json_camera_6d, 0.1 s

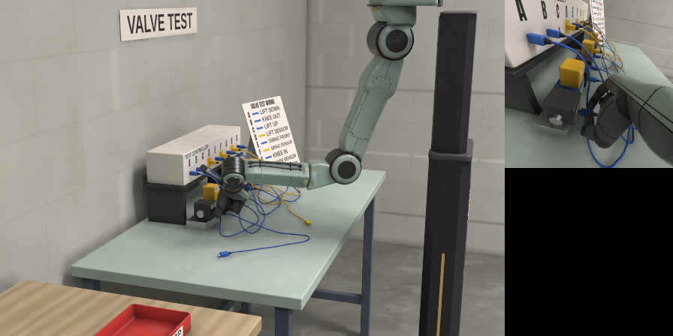R -106 160 2249, -38 83 41, 45 -22 87, 1, tips 21 41 129, 25 68 132, 8 54 76, -14 52 67. Base. Camera 748, -1 -97 -24
{"arm": {"position": [-0.106, 0.160, 2.249], "rotation": [-0.808, -0.515, 0.287, 0.448, -0.221, 0.866], "gripper": 0.001, "thumb": [0.021, 0.041, 0.129], "index": [0.025, 0.068, 0.132], "middle": [0.008, 0.054, 0.076], "ring": [-0.014, 0.052, 0.067]}, "base": [0.000, 0.000, 0.000]}

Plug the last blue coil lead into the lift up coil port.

{"arm": {"position": [-0.111, 0.160, 2.248], "rotation": [-0.790, -0.523, 0.321, 0.487, -0.216, 0.846], "gripper": 0.000, "thumb": [0.025, 0.061, 0.118], "index": [0.028, 0.049, 0.119], "middle": [0.008, 0.054, 0.075], "ring": [-0.014, 0.052, 0.067]}, "base": [0.000, 0.000, 0.000]}
